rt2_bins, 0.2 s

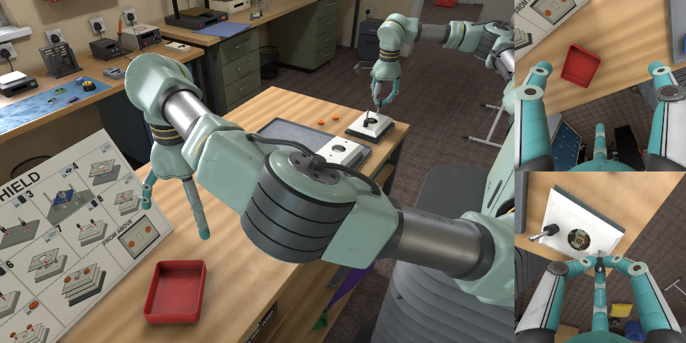R 444 -483 94, 0 0 -100, -13 -99 0, 11, tips 0 -15 146, 11 6 147, -11 6 147. L 579 328 220, 0 0 -100, 0 -100 0, 142, tips 0 82 147, 71 -41 147, -71 -41 147. Base. Camera 207 631 655, 45 -64 -62, -84 -54 -5

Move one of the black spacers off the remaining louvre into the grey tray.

0 131 132 152 128 128 128 255 128 128 128 128 128 128 128 128 128 128 128 128 128 128 128 0 128 128 128 128 128 128 128 128 128 128 128 128
